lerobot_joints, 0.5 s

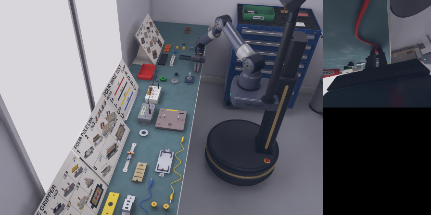R joints 46 69 66 31 81 31, 447 -234 16, 3 71 -71, -100 4 0, 11. Torso joints 458. Base. Camera 330 1765 1335, 15 -74 -65, -98 -19 0
{"j1.pos": 45.8, "j2.pos": 68.8, "j3.pos": 66.2, "j4.pos": 31.4, "j5.pos": 81.1, "j6.pos": 31.2, "grip.pos": 10, "t1.pos": 457.8, "forward.pos": 0.0, "left.pos": 0.0, "turn_left.pos": 0.0}

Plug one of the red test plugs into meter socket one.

{"j1.pos": 42.5, "j2.pos": 58.8, "j3.pos": 75.2, "j4.pos": 30.9, "j5.pos": 77.1, "j6.pos": 28.5, "grip.pos": 0, "t1.pos": 457.8, "forward.pos": 0.0, "left.pos": 0.0, "turn_left.pos": 0.0}
